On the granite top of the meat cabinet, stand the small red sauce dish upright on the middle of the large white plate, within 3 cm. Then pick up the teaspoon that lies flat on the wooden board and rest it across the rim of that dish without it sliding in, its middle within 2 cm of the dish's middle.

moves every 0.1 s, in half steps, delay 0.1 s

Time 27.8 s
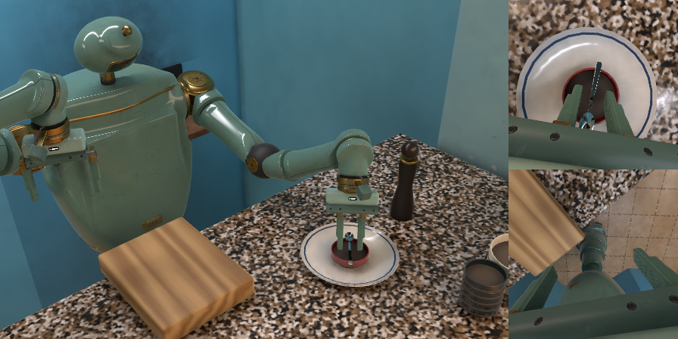C532 R401657484499600498403499476110e334629475 L548705495497592461401501512032e501687560

L498448504
L494432508
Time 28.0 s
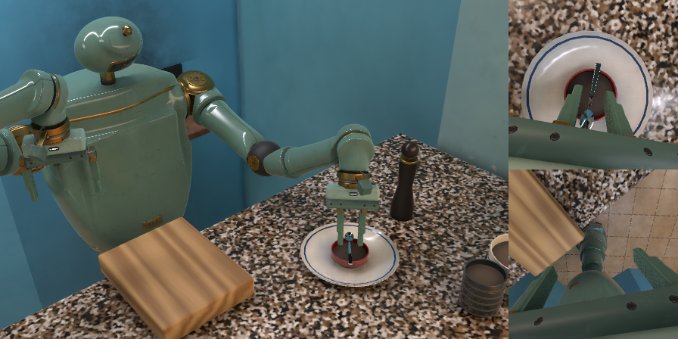C532 R401657484499600498403499476110e334629475 L548702495497592461401501512032e502685560

L486428517
L478434526
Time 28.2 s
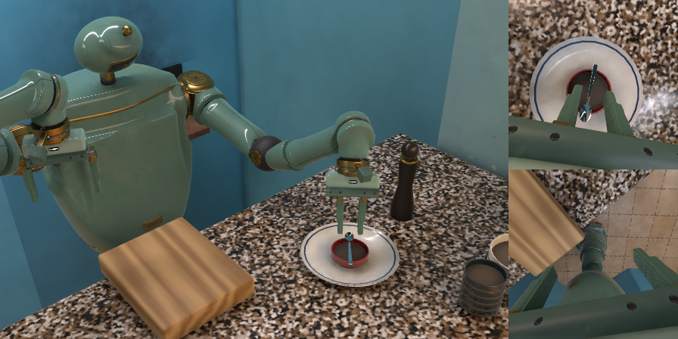C532 R401657484499600498403499476110e334629475 L547692496497592461401501512032e503681560

L476448530
L479464525498500501500
